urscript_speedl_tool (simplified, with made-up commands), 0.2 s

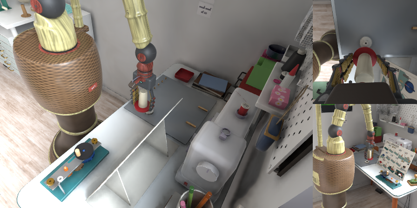R -7 692 685, 0 100 0, 84 0 -54, 80. Base. Camera 1542, 6 71 70, 100 -8 0

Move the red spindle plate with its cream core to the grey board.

speedl(in_tool([0.232, 0.030, 0.031, 0.00, 0.00, 0.00]), a=5)
rq_move(120)
set_base([0.000, 0.000, 0.00])
